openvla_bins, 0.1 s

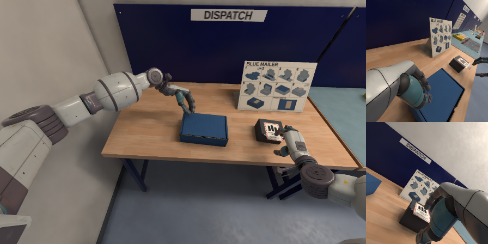R 456 86 705, 12 6 99, 16 -99 4, 65, tips 21 0 153, 30 85 155, 6 87 154. L 36 -59 788, 43 89 15, -61 41 -68, 7, tips 22 -45 152, 29 -72 153, 6 -74 154. Base. Camera 695, 0 -65 -76

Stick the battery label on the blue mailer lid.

128 128 128 128 128 128 129 128 125 128 128 130 128 128 128 128 128 128 128 128 128 128 27 128 128 128 128 128 128 128 128 129 128 128 128
